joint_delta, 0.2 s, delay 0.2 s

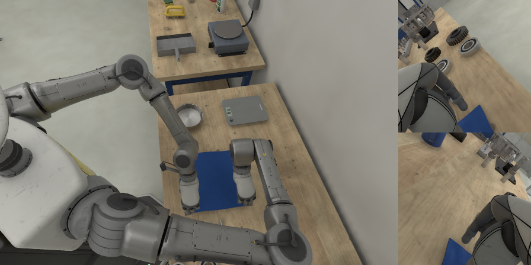R joints 42 73 -58 102 -108 114 -7, 421 -451 943, -2 -3 -100, -71 -70 3, 21, tips 14 25 134, 16 77 136, 6 47 80, -11 43 71. L joints 97 -3 -110 85 -36 25 108, 263 -284 943, -3 -2 -100, 71 70 -4, 22, tips 14 -24 134, 16 -77 135, 7 -47 81, -11 -44 72. Torso joints 814. Camera 140 -428 1807, 42 30 -86, 58 -82 0

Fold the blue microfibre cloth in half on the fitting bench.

R486485489479479477494501t500500500i501500499m500500500r500500501 L473489483484494492485499t500499499i500500500m500500500r500500500
